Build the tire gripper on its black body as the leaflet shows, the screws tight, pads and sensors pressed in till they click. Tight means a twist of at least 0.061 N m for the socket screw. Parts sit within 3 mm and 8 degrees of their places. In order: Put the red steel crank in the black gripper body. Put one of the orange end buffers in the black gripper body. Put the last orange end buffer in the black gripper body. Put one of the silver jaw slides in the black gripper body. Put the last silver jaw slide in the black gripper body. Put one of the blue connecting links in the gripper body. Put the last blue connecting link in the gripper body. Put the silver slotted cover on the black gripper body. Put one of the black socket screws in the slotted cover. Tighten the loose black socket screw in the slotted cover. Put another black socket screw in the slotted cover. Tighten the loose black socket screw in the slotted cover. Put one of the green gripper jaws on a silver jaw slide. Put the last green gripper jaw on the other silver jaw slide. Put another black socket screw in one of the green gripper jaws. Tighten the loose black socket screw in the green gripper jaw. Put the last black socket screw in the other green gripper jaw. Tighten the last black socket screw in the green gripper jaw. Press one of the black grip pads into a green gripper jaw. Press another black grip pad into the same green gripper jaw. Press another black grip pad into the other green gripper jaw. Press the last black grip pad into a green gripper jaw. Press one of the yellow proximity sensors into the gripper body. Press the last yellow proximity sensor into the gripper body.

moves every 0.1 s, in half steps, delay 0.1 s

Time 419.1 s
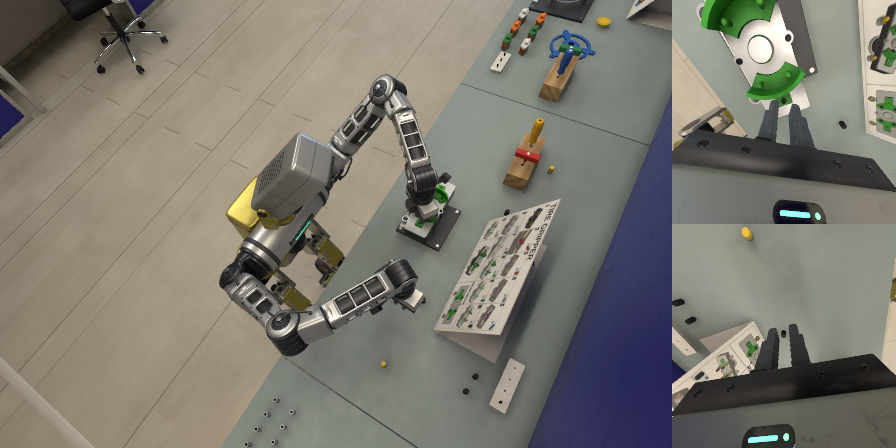C561 R505790338500600500423500564016e439742310 L526795406500600500554500416016e507729475

L500500500500392500500
L500500500500400500500e485480492
L500498500500436500500
hold
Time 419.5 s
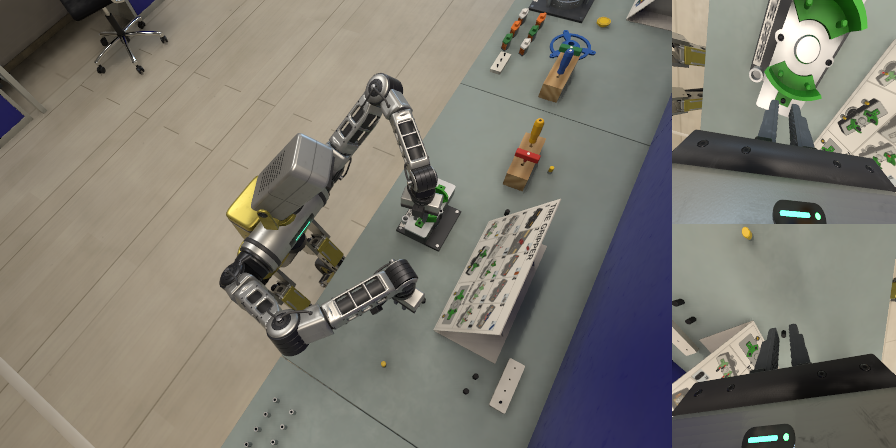C561 R505790338500600500423500564016e439742310 L525795406500600500597500475016e504726473

L500500500
L499500501500500500500
hold
L500500500
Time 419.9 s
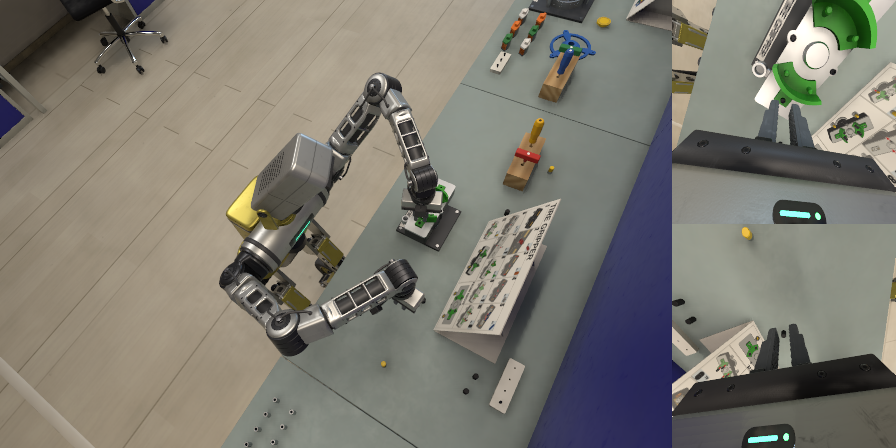C561 R505790338500600500423500564016e439742310 L526795406500600500598500479016e504726473

hold
hold
L499524499
L499544499
L500538500
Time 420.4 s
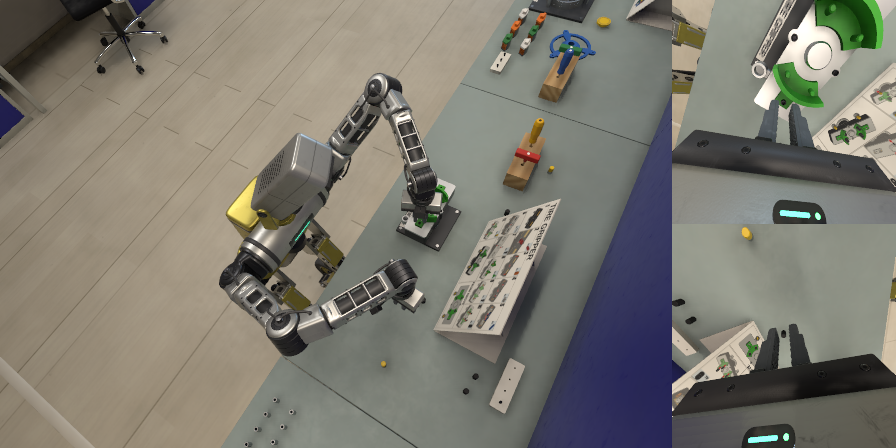C561 R505790338500600500423500564016e439742310 L525800406500600500598500479016e505727472

L500516500
L500504500
hold
hold
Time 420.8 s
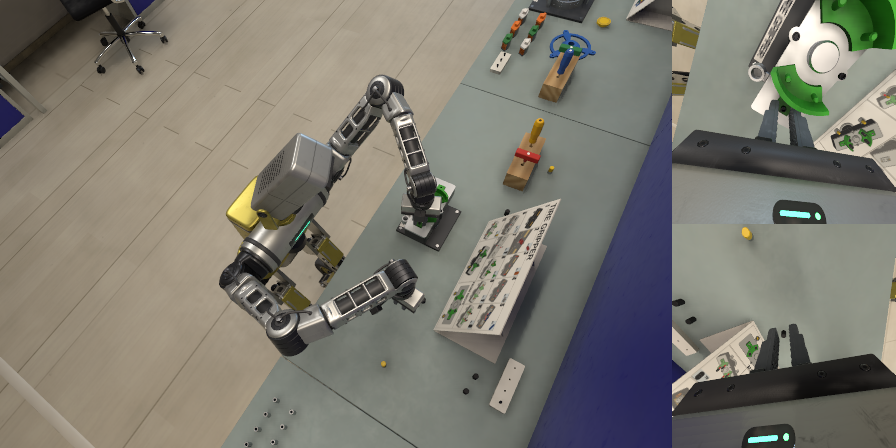C561 R505790338500600500423500564016e439742310 L525802406500600500598500479016e506727472

L500500500500500500484
hold
hold
hold
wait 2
